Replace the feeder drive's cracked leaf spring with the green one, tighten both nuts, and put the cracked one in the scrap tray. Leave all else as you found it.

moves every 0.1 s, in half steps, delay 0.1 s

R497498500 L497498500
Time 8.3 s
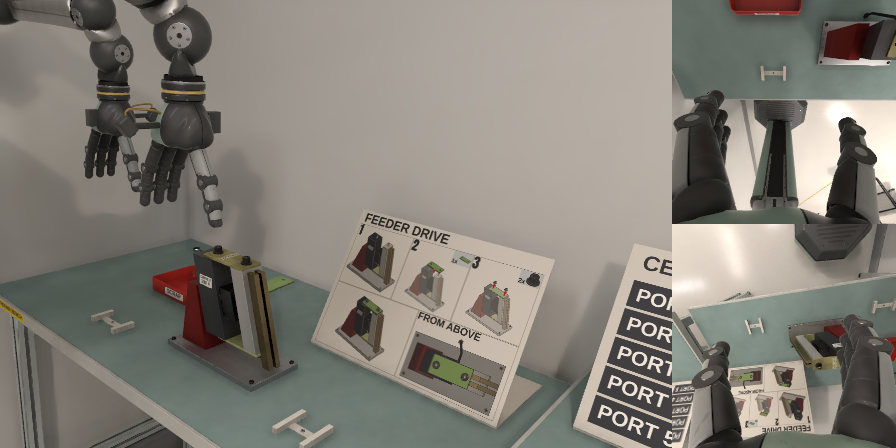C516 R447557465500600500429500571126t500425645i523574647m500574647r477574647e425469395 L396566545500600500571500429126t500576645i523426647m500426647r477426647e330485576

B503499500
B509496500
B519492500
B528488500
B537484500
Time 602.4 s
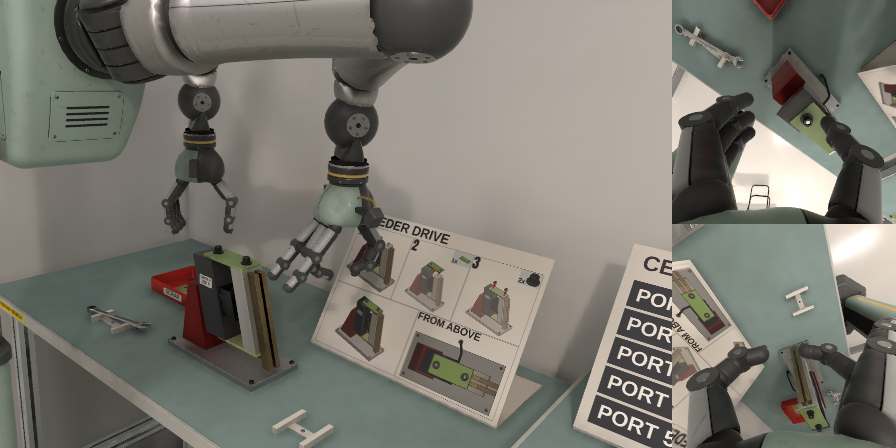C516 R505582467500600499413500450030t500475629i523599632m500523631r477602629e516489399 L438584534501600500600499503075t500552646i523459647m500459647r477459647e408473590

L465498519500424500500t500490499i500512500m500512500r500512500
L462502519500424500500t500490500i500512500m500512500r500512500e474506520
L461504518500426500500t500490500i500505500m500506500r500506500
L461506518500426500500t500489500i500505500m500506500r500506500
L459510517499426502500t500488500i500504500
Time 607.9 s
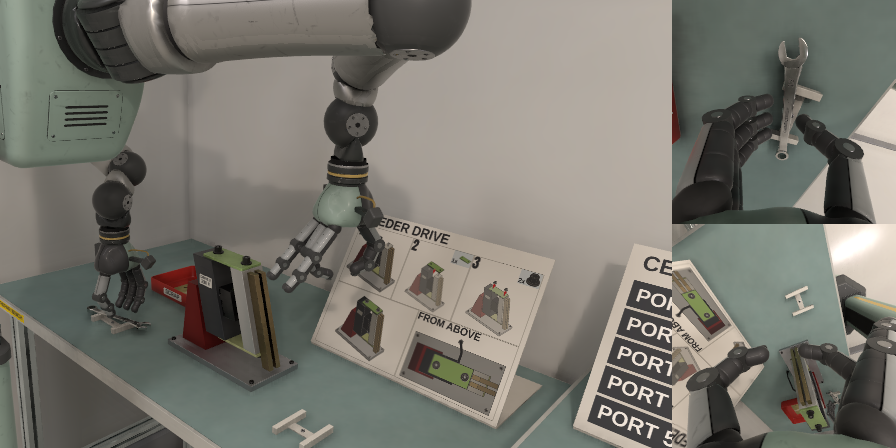C516 R505582467500600499413500450030t500475629i523599632m500523631r477602629e516488400 L392639552501600502454502411026t500523645i523479647m500479647r477479647e339540597

L497508500
L498504499501500498500
hold
hold
hold
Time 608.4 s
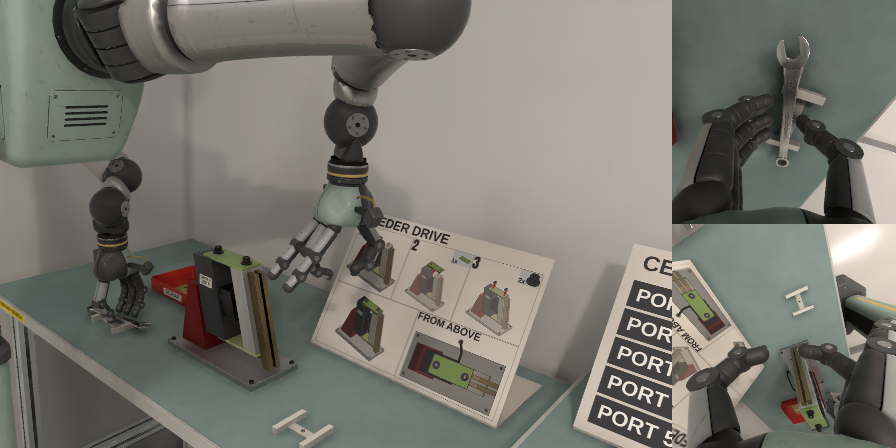C516 R505582467500600499413500450030t500475629i523599632m500523631r477602629e516488400 L391641552502600504454505412026t500523645i523479647m500479647r477479647e338541597

hold
L497500500
L497502500
L497504500
L498504499
hold
L498502499
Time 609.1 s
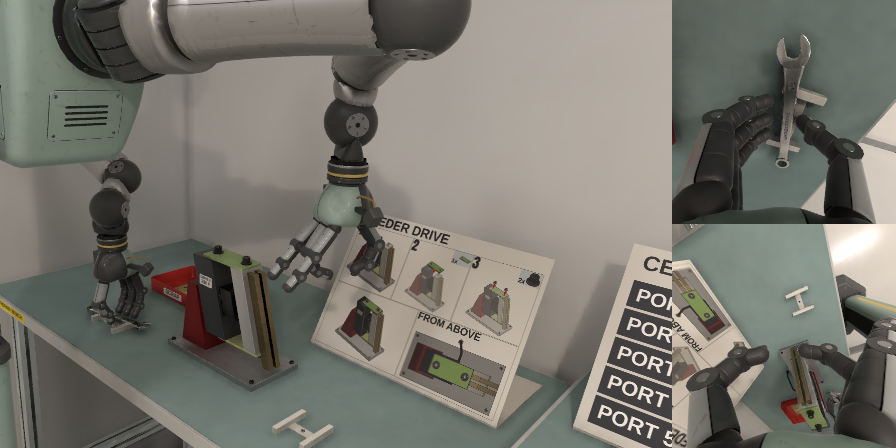C516 R505582467500600499413500450030t500475629i523599632m500523631r477602629e516488400 L391642552502600504454505412026t500523645i523479647m500479647r477479647e337541596

hold
L497504500
L497504500
L498504499
L500502497
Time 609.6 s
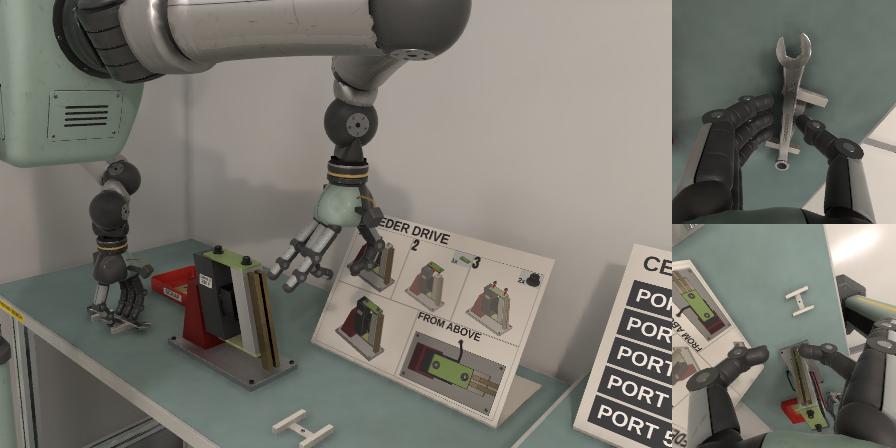C516 R505582467500600499413500450030t500475629i523599632m500523631r477602629e516488400 L391643552502600504454505412026t500523645i523479647m500479647r477479647e337541596

L500502497
L500504497
L498500499
hold
hold
hold
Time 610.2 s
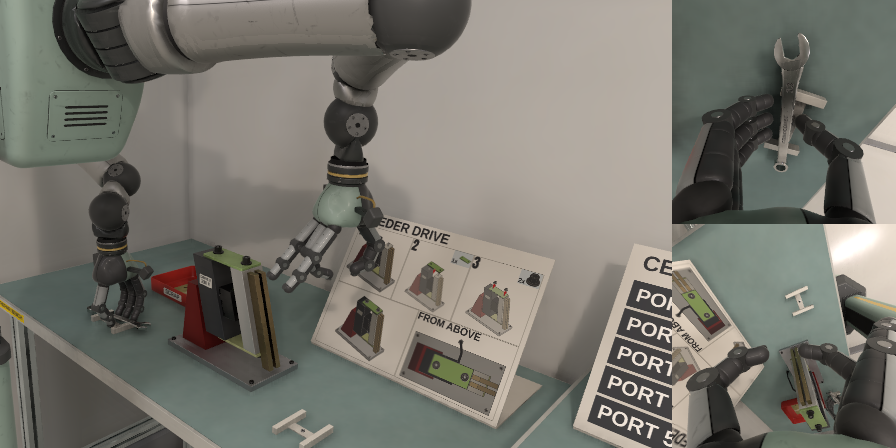C516 R505582467500600499413500450030t500475629i523599632m500523631r477602629e516488400 L391643552502600504454505412025t500522645i523479647m500479647r477479647e337542596

hold
hold
Lt500501501
L498498499
L497496498
Lt500502500
Lt500501500
Lt500500499
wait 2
Lt500496500i500504500m500504500r500505500
Lt500495500i500506500m500505500r500506500
